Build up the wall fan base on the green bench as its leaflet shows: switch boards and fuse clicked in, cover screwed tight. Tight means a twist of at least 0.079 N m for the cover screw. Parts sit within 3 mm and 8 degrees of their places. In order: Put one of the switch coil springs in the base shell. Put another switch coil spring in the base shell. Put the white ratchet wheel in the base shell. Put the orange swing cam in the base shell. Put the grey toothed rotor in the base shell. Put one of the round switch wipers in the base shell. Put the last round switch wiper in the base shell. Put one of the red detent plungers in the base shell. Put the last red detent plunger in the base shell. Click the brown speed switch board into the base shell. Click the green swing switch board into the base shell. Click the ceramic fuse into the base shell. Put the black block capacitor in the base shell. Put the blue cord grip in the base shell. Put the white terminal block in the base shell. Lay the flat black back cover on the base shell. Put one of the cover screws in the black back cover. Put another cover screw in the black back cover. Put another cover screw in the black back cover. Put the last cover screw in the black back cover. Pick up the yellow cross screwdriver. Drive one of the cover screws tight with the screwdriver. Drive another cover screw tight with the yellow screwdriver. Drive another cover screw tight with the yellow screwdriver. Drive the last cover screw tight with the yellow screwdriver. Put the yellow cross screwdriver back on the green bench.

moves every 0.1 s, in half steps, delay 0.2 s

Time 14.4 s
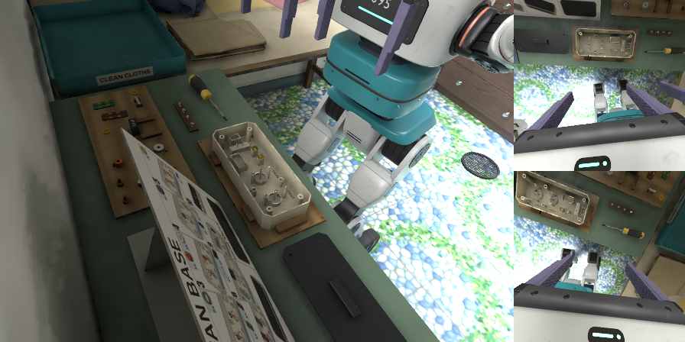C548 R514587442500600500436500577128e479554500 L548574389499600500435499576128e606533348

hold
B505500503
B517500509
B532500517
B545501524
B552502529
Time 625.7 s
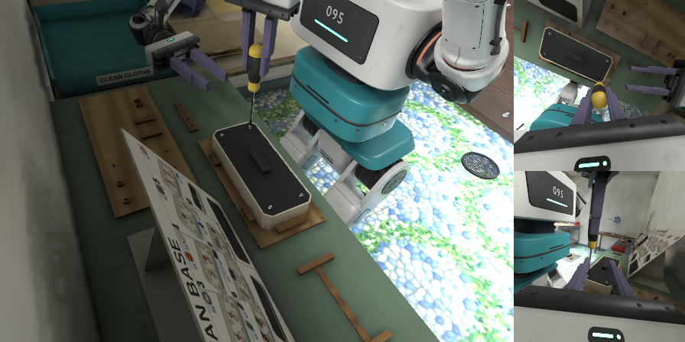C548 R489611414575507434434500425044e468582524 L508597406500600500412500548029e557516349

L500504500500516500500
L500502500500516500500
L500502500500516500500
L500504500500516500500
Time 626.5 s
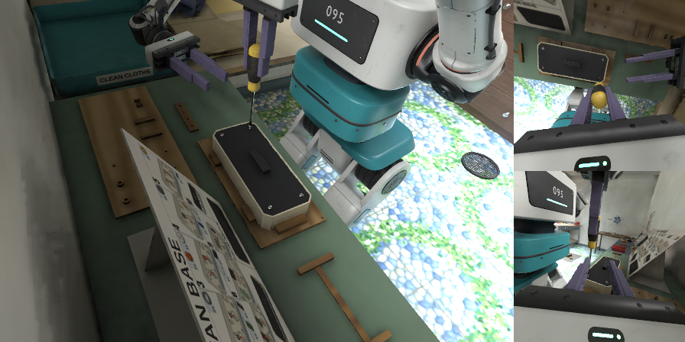C548 R489611414575507434434500425044e468582524 L508596406500600500427500568029e555519348

L500504500500516500500
L500502500500516500500
L500502500500516500500
L500504500500516500500
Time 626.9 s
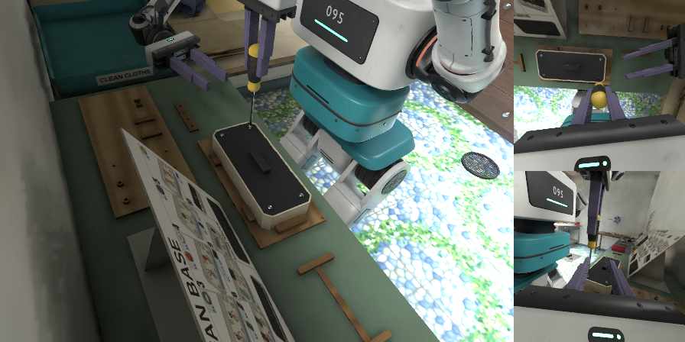C548 R489611414575507434434500425044e468582524 L509596406500600500436500577029e554520347

L500504500500516500500
L500502500500516500500
L500502500500516500500
L498504497502516499500
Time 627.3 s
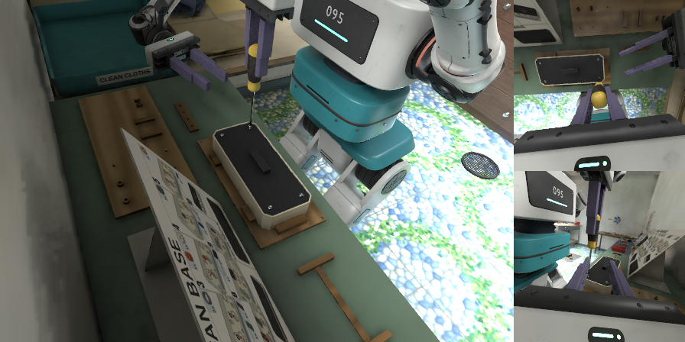C548 R489611414575507434434500425044e468582524 L509596406500600500445500584029e553522346

L498504497502516499500
L500502500500516500500
L501502502498516501500
L501502502498516501500
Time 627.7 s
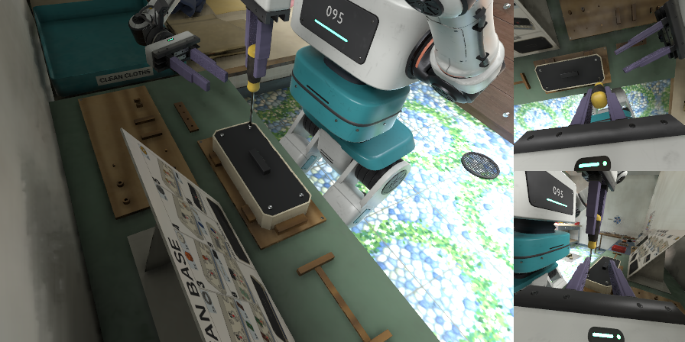C548 R489611414575507434434500425044e468582524 L508597406501600501456500590029e552523345

L500502500500516500500
L500502500500516500500
L500504500500516500500
L500504500500516500500
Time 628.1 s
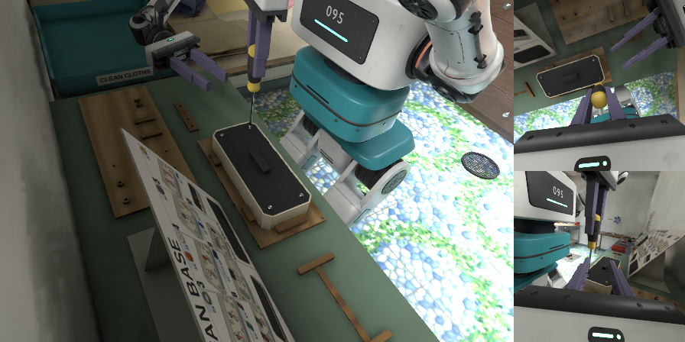C548 R489611414575507434434500425044e468582524 L509597406500600500468500595029e551525345

L500502500500516500500
L499502498502516499500
L499504498502516499500
L500500500500494500500
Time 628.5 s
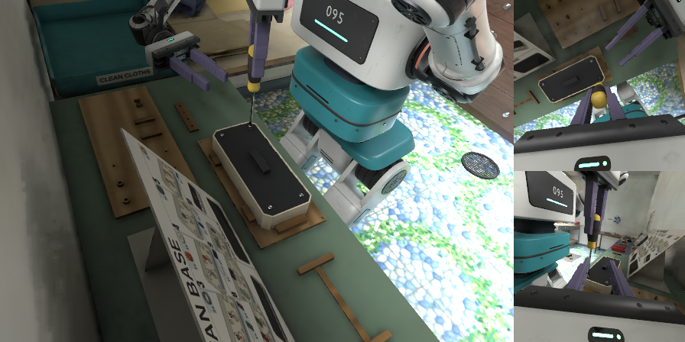C548 R489611414575507434434500425044e468582524 L509597406501600500481500598029e550526344

hold
hold
hold
hold
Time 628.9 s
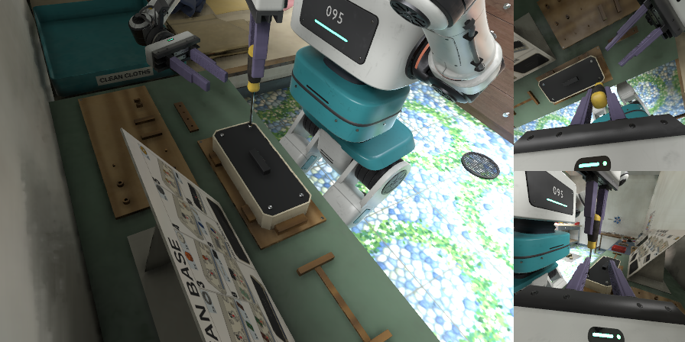C548 R489611414575507434434500425044e468582524 L509597406501600500478500598029e550526344

hold
L500502500
L500504500
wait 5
L500506500
hold
L500504500
hold
hold
L500506500
L500508500
hold
L500508500500508500500
L500508500500522500500
L500508500500532500500
L500508500500536500500
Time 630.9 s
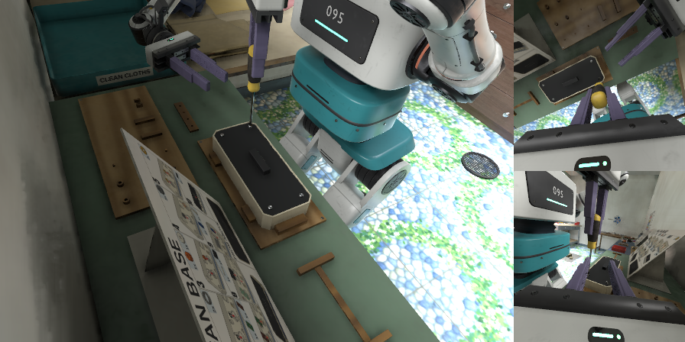C548 R489611414575507434434500425044e468582524 L509597406501600500481500598029e550527344

L500508500500538500500
L500508500500538500500
L500508500500536500500
L500508500500536500500
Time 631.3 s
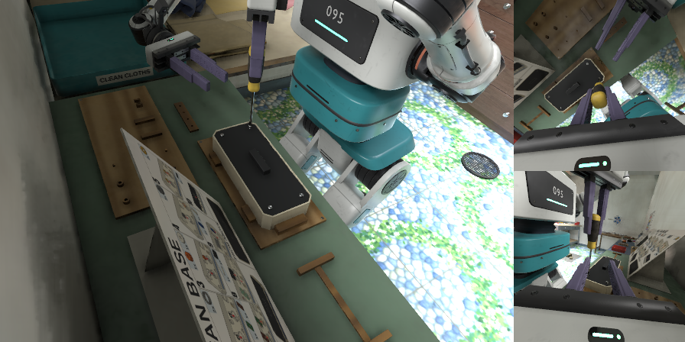C548 R489611414575507434434500425044e468582524 L509597406501600499506500600029e548529343

L500508500500538500500
L500508500500538500500
L498508497502536499500
L498508497502536499500
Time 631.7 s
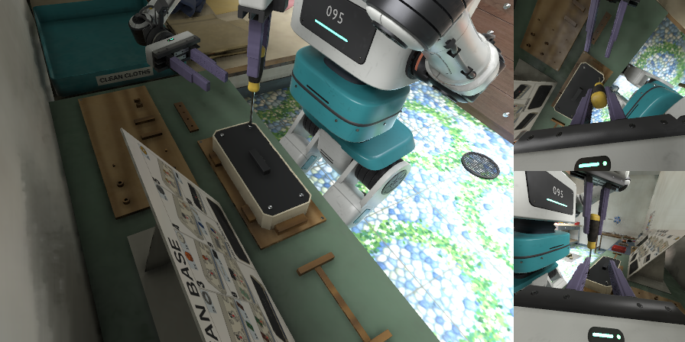C548 R489611414575507434434500425044e468582524 L509597406500600499533501594029e546532342

L500508500500536500500
L501508502498538501500
L500506500500538500500
L500508500500536500500
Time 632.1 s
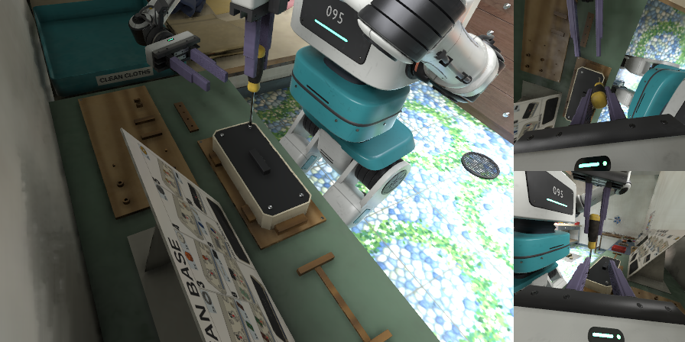C548 R489611414575507434434500425044e468582524 L509597406501600500558500582029e545535341

L500508500500536500500
L498508501499538498500
L496508498500538497500
L499508496502536499500
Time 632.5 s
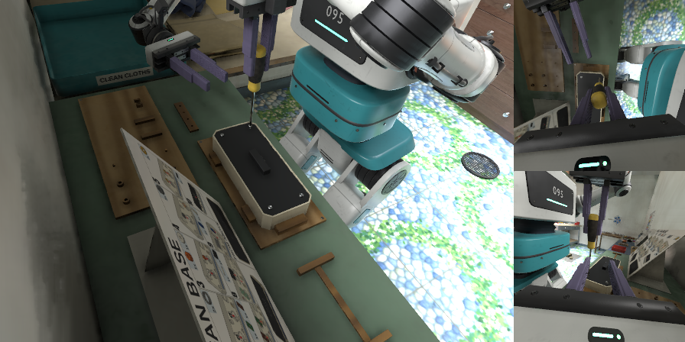C548 R489611414575507434434500425044e468582524 L509597406500600499578501563029e543538341

L500508500500536500500
L501508502498536501500
L502508499500536500500
L502508499500538500500
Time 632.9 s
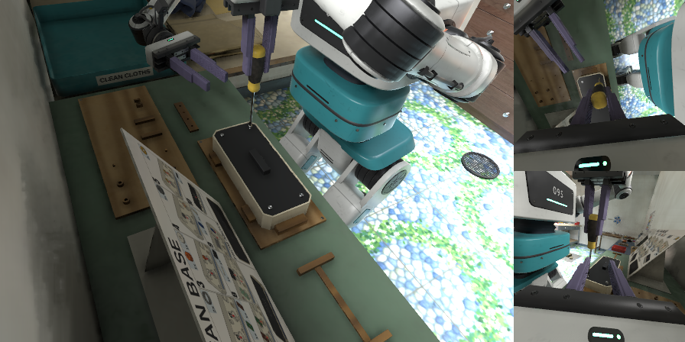C548 R489611414575507434434500425044e468582524 L509597406501600499593500536029e541541341

L502508499500538500500
L498508501499536498500
L496508498500536497500
L499508496502536499500
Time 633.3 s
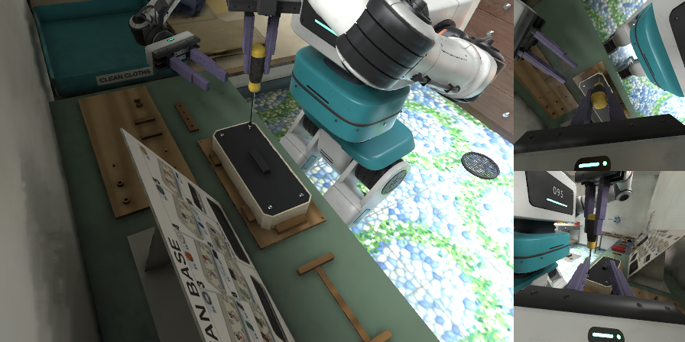C548 R489611414575507434434500425044e468582524 L509597406500600499599500512029e541543340

L500508500500536500500
L503508500498538501500
L498508501499538498500
L497508500500536497500
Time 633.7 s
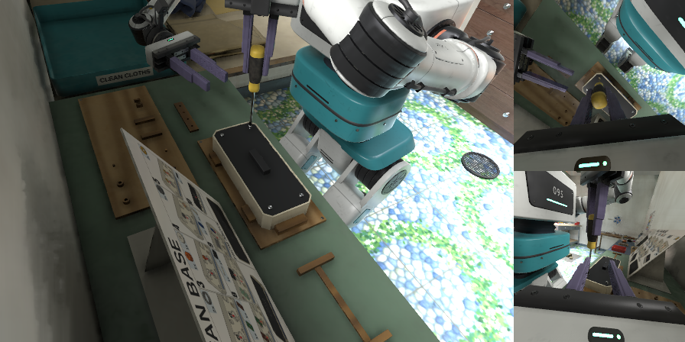C548 R489611414575507434434500425044e468582524 L509597405500600499599500485029e540546340

L502508499500536500500
L500508500500538500500
L502506499500538500500
L498508501499536498500
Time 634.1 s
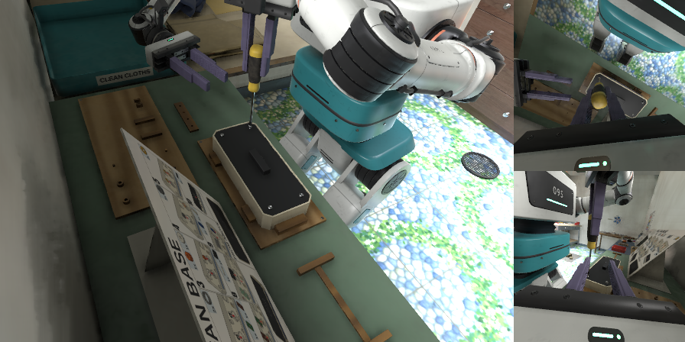C548 R489611414575507434434500425044e468582524 L509597405500600498591499458029e538548340

L498508501499536498500
L502508499500536500500
L499508498502536499500
L500508497502536499500
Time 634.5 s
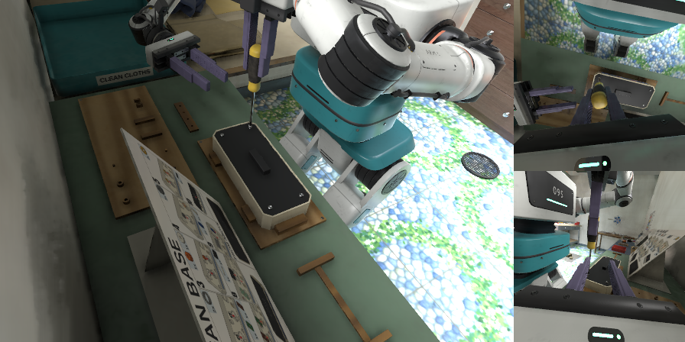C548 R489611414575507434434500425044e468582524 L509597405500600498576499435029e537551341

L502508499500538500500
L498508501499538498500
L498508501499536498500
L502508499500536500500
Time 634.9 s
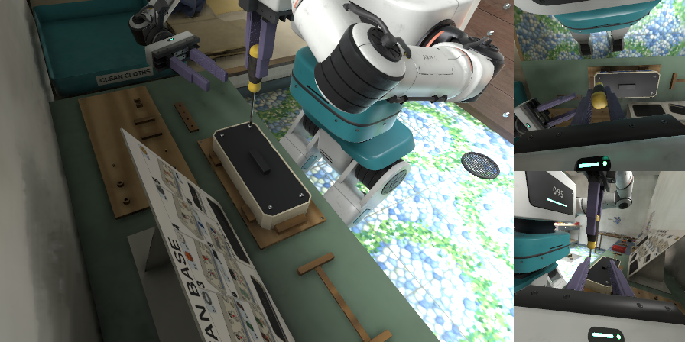C548 R489611414575507434434500425044e468582524 L509597405499600499555499417029e537553340

L500508497502536499500
L497506500500536497500
L498508501499538498500
L502508499500538500500
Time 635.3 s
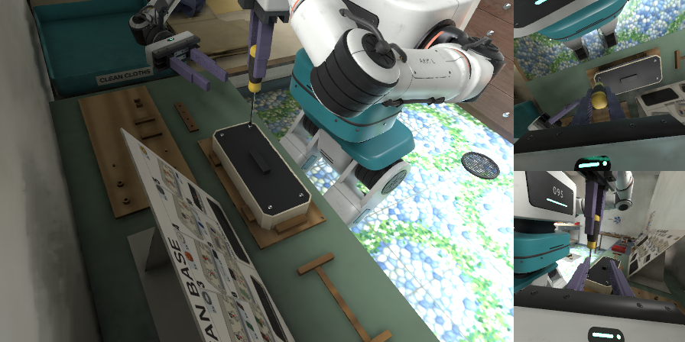C548 R489611414575507434434500425044e468582524 L509597405499600499531499405029e536555341

L502508499500536500500
L502508499500536500500
L498508501499538498500
L498508501499538498500
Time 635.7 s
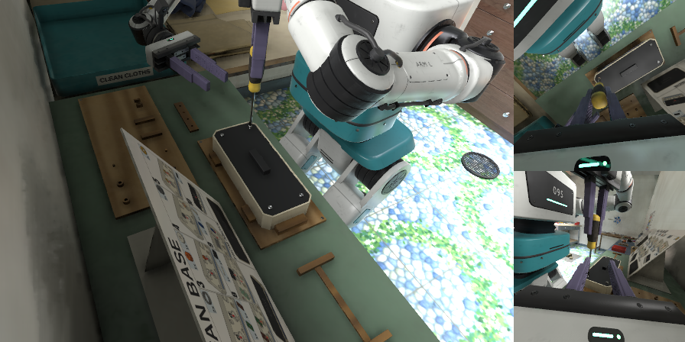C548 R489611414575507434434500425044e468582524 L509597405499600499503499400029e535557341

L498506501499536498500
L500508497502536499500
L500508497502536499500
L502508499500536500500
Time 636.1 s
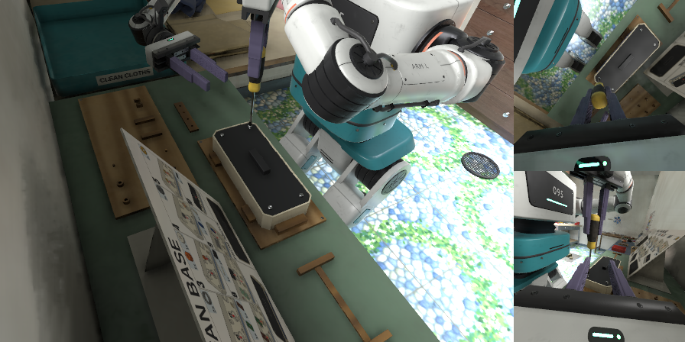C548 R489611414575507434434500425044e468582524 L508597406499600498476498403029e534559342

L498502501499526498500
L498498501499508498500
L500496500500496500500
L500498500500492500500
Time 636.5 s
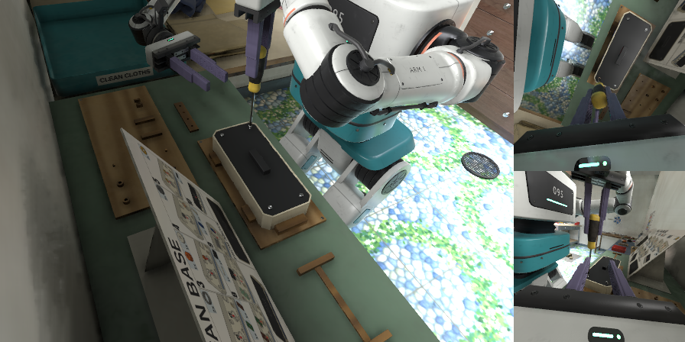C548 R489611414575507434434500425044e468582524 L508597405499600499453499412029e534561343

L500498500500492500500
L500496500
hold
L500496500
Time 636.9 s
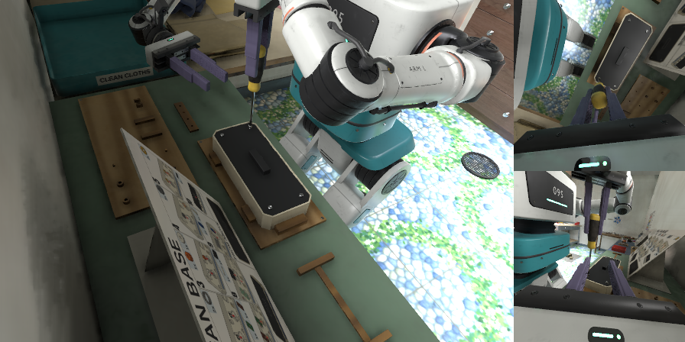C548 R489611414575507434434500425044e468582524 L508597405500600499457499410029e534560343

L500496500
hold
hold
hold
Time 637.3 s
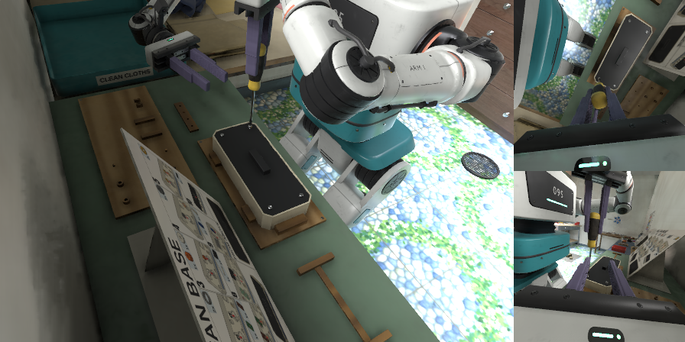C548 R489611414575507434434500425044e468582524 L508596405499600499457499409029e534560343

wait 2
Le505494494
L500500497503500500500e508492490
L501500494503480500500e517468483
L500500500500444500500e532430483
L500500500500418500500e542406490
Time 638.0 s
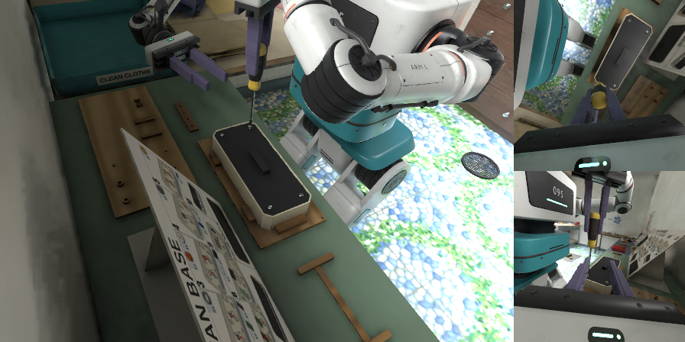C548 R489611414575507434434500425044e468582524 L508596405499600499457499410029e534559342

L498498501500410500500e540422494
L500496500501412502500e526450499
L498498501500412500500e516468501
L500500500500412500500e514474502
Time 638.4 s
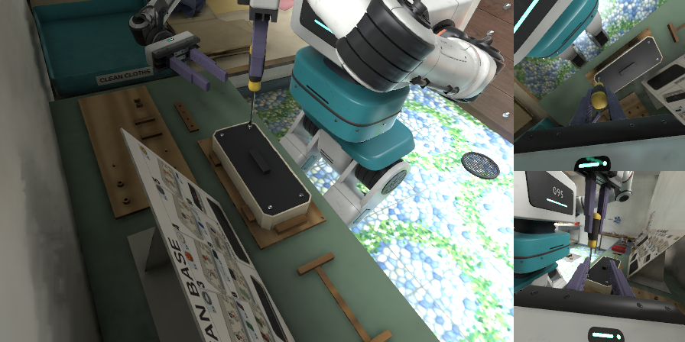C548 R489611414575507434434500425044e468582524 L508596405500600499510499401029e542542340

L500500497500412500500e514474502
L500498497500412500500e515472504
L500498500500410500500e515472507
L500500500500410500500e516474508
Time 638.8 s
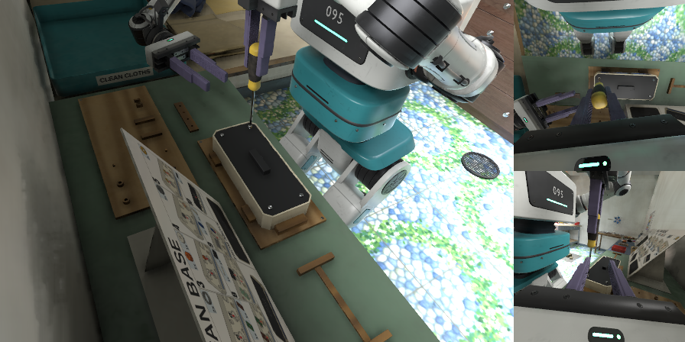C548 R489611414575507434434500425044e468582524 L509596405500600499570499429029e545536340

L502500499500412500500e509482506
L500500500500412500500e509484506
L501500502500412500500e512476511
L501498502500412500500e516472513
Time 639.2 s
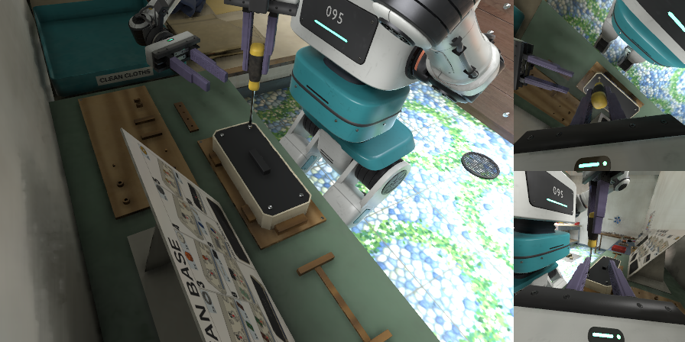C548 R489611414575507434434500425044e468582524 L509596405500600500599500489029e548530342

L501498502500412500500e516470513
L500500500500410500500e516472516
L500500500500410500500e519472516
L500498500500412500500e520472518
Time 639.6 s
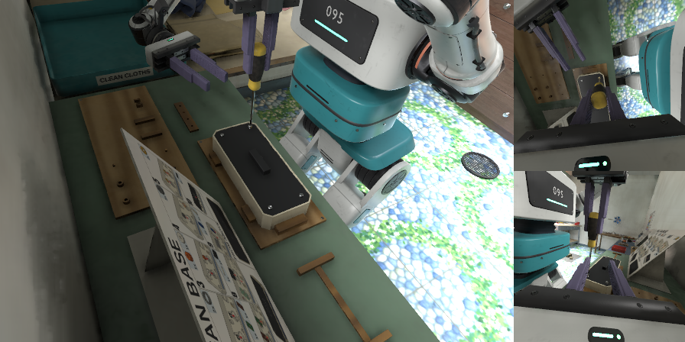C548 R489611414575507434434500425044e468582524 L509596405501600500584500554029e551525344

L500498500500412500500e518470519
L498500501500412500500e519470521
L498500501500412500500e521472522
L500500500500410500500e522472524
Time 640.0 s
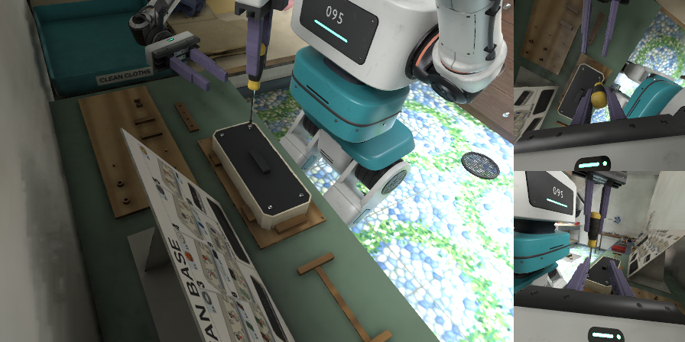C548 R489611414575507434434500425044e468582524 L509596406501600500522500597029e557516349

L500498500500410500500
L500498500500412500500e511486512
L500500500500412500500e507496503
L500500500500412500500e503500498
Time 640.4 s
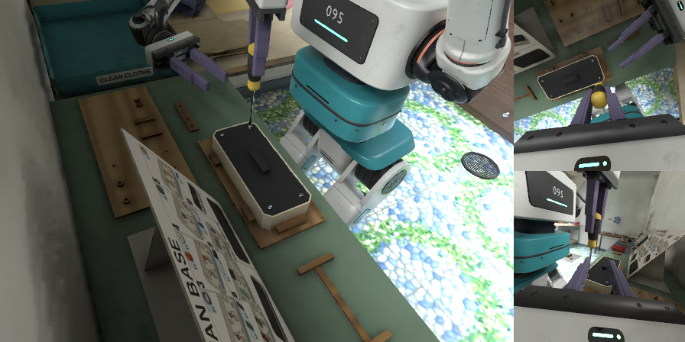C548 R489611414575507434434500425044e468582524 L509596406501600501463500593029e560512353

L500498500500412500500e502500496
L500498500500432500500e504496502
L500500500500466500500e504496502
hold
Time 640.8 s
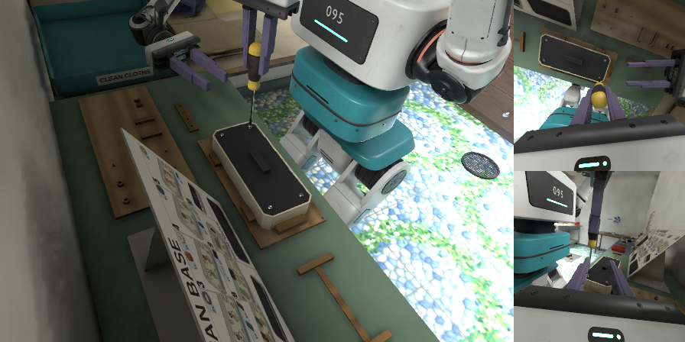C548 R489611414575507434434500425044e468582524 L508595406500600501413500550029e561511354

L500500500
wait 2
L500500500
L502502499
L502506499
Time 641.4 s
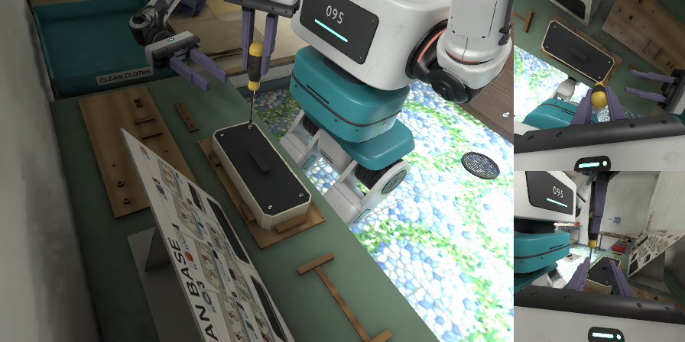C548 R489611414575507434433500425044e468582524 L508596406500600501407500536029e561511354

L500506500
L498504501
L500504500
L500506500
